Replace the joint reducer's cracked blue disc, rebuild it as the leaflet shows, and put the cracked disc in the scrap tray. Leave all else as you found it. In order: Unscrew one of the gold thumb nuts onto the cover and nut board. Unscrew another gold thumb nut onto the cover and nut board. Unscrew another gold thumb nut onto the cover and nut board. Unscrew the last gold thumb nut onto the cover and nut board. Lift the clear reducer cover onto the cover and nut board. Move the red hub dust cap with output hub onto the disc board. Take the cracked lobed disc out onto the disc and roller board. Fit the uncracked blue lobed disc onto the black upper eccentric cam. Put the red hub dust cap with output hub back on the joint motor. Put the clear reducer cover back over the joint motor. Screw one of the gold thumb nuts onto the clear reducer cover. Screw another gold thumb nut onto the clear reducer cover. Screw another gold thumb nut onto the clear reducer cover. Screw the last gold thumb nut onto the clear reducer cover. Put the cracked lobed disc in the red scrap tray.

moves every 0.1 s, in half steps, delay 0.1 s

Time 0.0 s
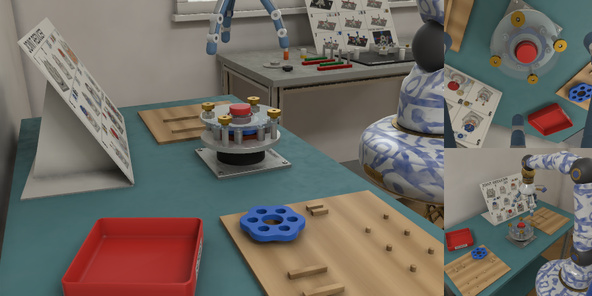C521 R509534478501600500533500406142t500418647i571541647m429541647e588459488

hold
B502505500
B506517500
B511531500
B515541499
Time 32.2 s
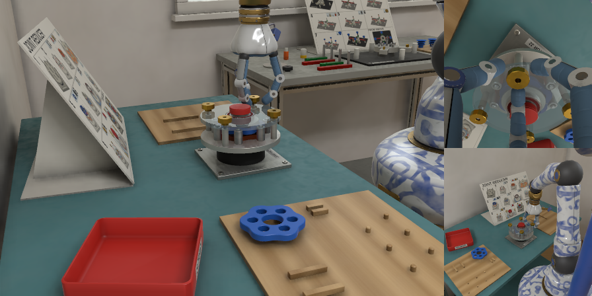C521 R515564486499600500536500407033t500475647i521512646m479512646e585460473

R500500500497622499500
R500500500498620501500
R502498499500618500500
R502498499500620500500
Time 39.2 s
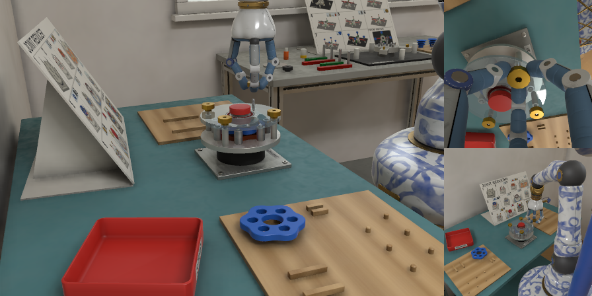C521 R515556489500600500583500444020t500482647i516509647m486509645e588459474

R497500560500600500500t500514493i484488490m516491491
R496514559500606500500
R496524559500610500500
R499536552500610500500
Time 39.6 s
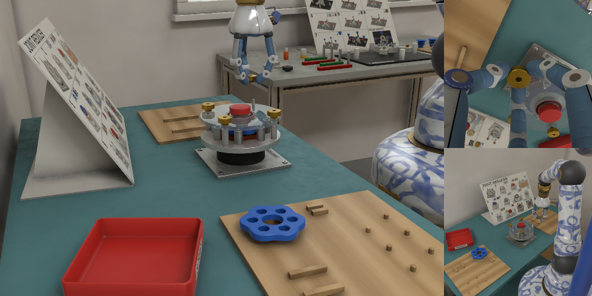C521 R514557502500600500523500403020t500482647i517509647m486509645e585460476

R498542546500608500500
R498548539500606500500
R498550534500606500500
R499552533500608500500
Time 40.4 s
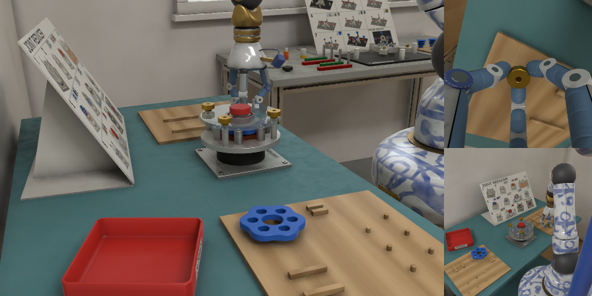C521 R514578518500600500402500481020t500482647i516510647m486509645e570468481

R499542510501550502500
R502532503501524502500
R501522502
R500518500500500500500i483490490
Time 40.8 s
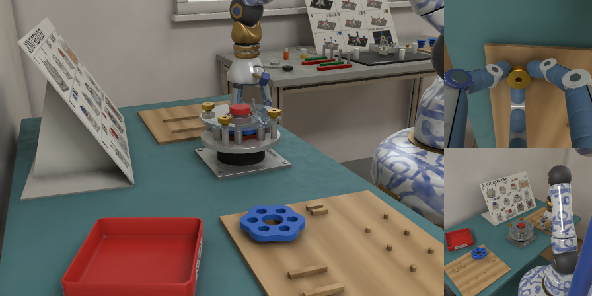C521 R514586520500600500401500514019t500483646i516510646m485508645e564471482

hold
hold
Rt500510496i487492494m512493494
R500514500t500503499i495497498m504497498
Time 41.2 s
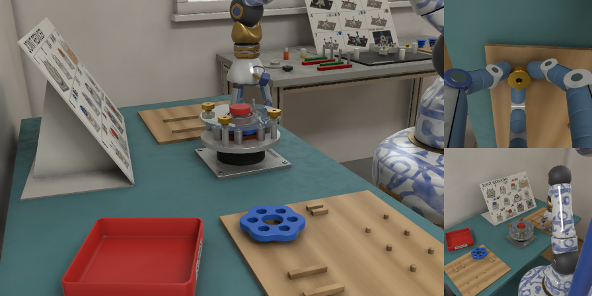C521 R514586520500600500401500514019t500483646i516510646m485509646e563472482

Rt500499500i501500500m499500500
Rt500498500i501501500m499500500
Rt500498500i502501500m498501500
Rt500497501i502501501
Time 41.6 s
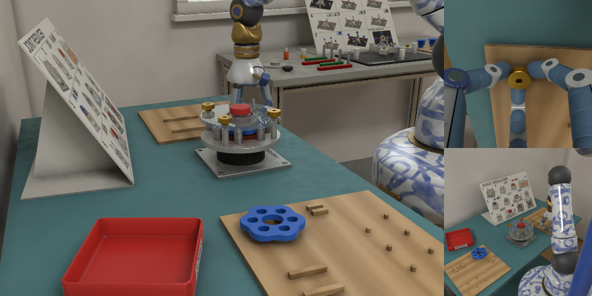C521 R514586520500600500401500514021t500482645i517511645m484509645e563472482

Rt500492501i506503501m493504501
R500502500t500489502i509505502m491505502
R500486500t500487503i511506503m489506503
R498458492500516500500t500489503i510505503m490506502
R494430483500540500500t500497501i502501501m497502501
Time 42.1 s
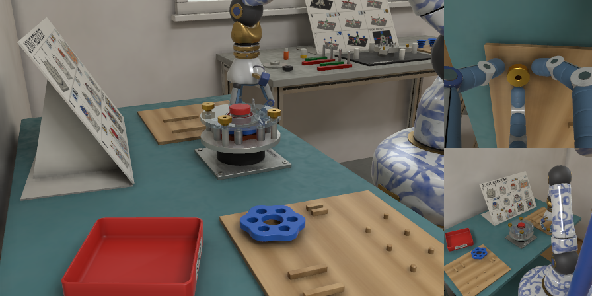C521 R514585520500600500401500514039t500473646i524514646m477513646e564471482

R487418471500570500500t500502500i498498500m501499500
R478416457500594500500
R473420444498606501500i497498499m502499499
R467424436498612501500
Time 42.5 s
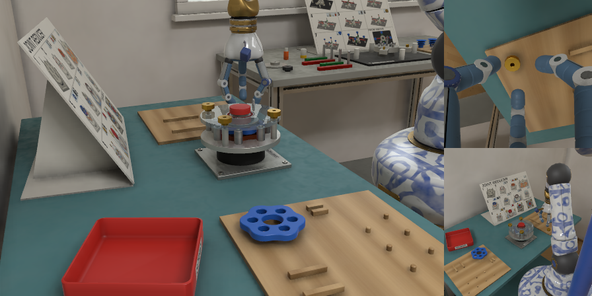C521 R511569514500600501418500558043t500471647i526515647m474515647e570467474

R464440426497612499500t500501500
R459456417497614499500
R457474411499612498500
R454488406499612498500
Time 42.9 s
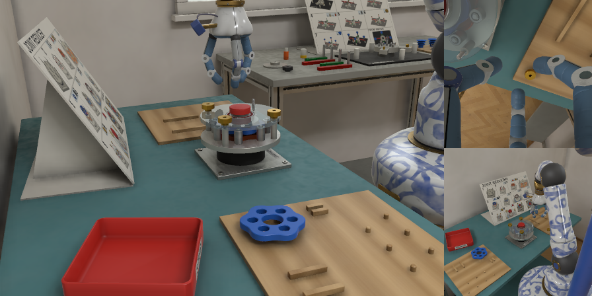C521 R503556499500600500488500599040t500472647i524514646m476514646e572465465

R458504413498608501500
R462520423498604501500
R475528447498580501500
R487534475500546500500
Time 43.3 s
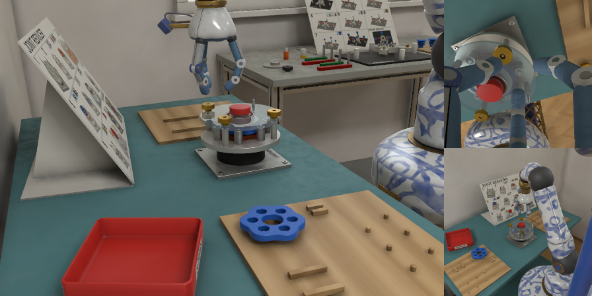C521 R494556480500600500563500578040t500472647i524514646m476514646e567468455

R499532494500518500500
R500530500
R500520500
hold
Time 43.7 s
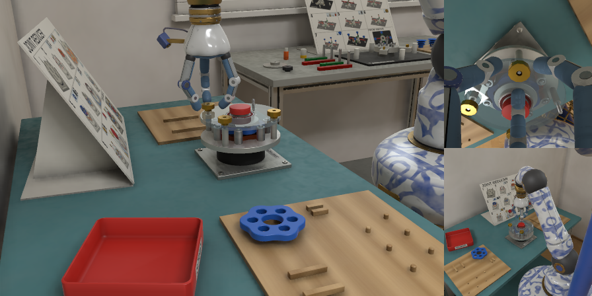C521 R493563477501600500578499562040t500472647i524514646m476514646e564471452

hold
hold
R499500503m500500501
hold
R499500503
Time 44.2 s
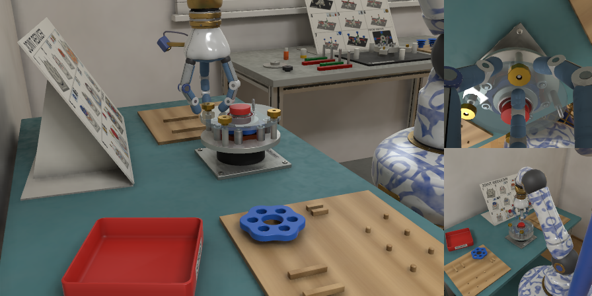C521 R493564477501600500578499563040t500472647i524514646m476514646e564471452

Rm500500501
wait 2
Rt500506500i496498500m505497500
hold
Rt500506499i496498500m506497499
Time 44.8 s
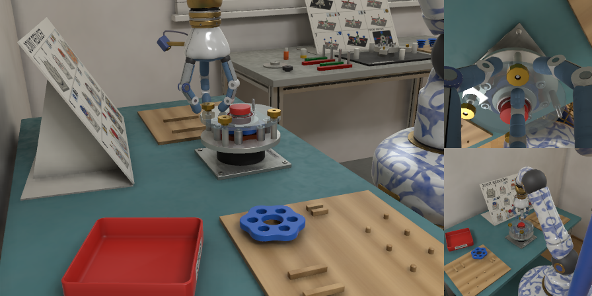C521 R493564477501600500578499563038t500473647i523513646m476513647e563471452

Rt500506500i496498500m505497500
Rt500505500i496498500m505498500
Rt500501500i496498500m504498500
Rt500499499i496498500m505498500
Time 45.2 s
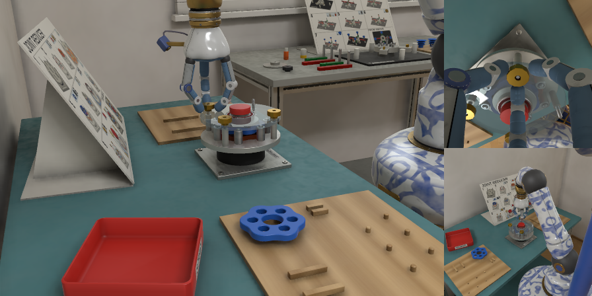C521 R492564477501600500578499563025t500480647i518511647m482510647e563471452

Rt500502499i499500500m501500500
Rt500508497i494496497m507497497
Rt500514495i487493493m513493493
Rt500516493i482490490m518490490
Rt500513494i485491491m515491491
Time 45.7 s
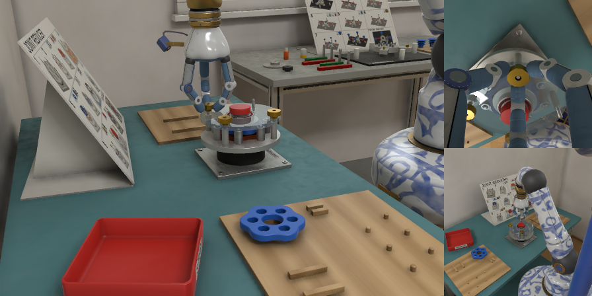C521 R492564477501600500578499563020t500482646i516510646m485509646e563471452

R501500502500476500500t500514493i484490490m517490490
R500500500500434500500
R500500500500400500500t500510496i490493494m512494494
R500500500500384500500i489491494m513494493
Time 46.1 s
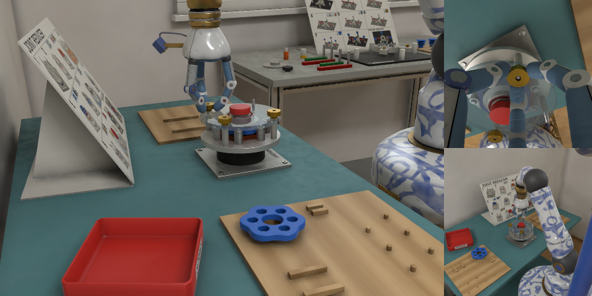C521 R492564477501600500554500584020t500482646i515510646m485508646e564471453

R500500500501380502500t500512495i487490493m515493492
R500500500501380502500t500513494i485489491m516491491
R500500500500378500500t500514494i484489491m517490490
R500500500502378499500
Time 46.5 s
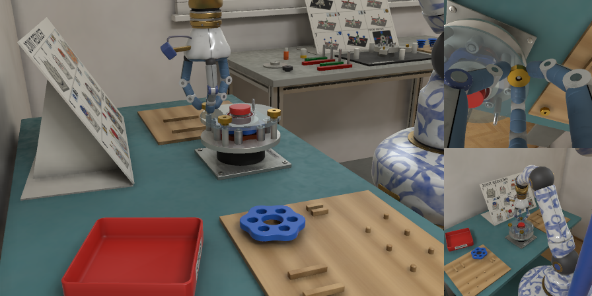C521 R492564477500600500469500595020t500483646i516510646m485509646e565469459

R500500500502380499500
R500500500500380500500
R500500500500380500500
R500500500500380500500
